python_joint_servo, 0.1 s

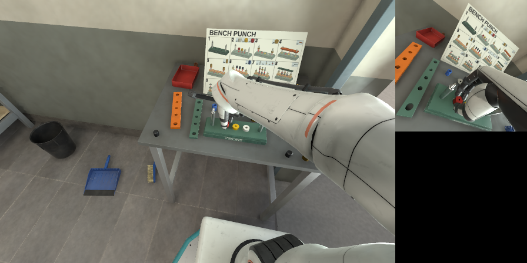R joints -26 -11 129 -48 41 52, 513 153 58, 1 1 -100, 98 -18 0, 15, tips 21 48 176, 34 84 178, 9 83 177, -14 61 79, -31 60 72. Torso joints 376. Base. Camera 15 171 597, 62 12 -78, 19 -98 0
arm.servo_j([-0.452, -0.187, 2.259, -0.838, 0.718, 0.904])
arm.gripper.move(0.015)
arm.move_thumb(0.021, 0.048, 0.176)
arm.move_index(0.034, 0.084, 0.178)
arm.move_middle(0.009, 0.083, 0.177)
arm.move_ring(-0.014, 0.061, 0.079)
arm.move_little(-0.031, 0.060, 0.072)
torso.move(0.376)
base.move(0.000, 0.000, 0.000)

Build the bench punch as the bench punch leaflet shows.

arm.servo_j([-0.448, -0.199, 2.275, -0.838, 0.695, 0.924])
arm.gripper.move(0.000)
arm.move_thumb(0.022, 0.059, 0.173)
arm.move_index(0.033, 0.079, 0.177)
arm.move_middle(0.009, 0.078, 0.175)
arm.move_ring(-0.015, 0.061, 0.079)
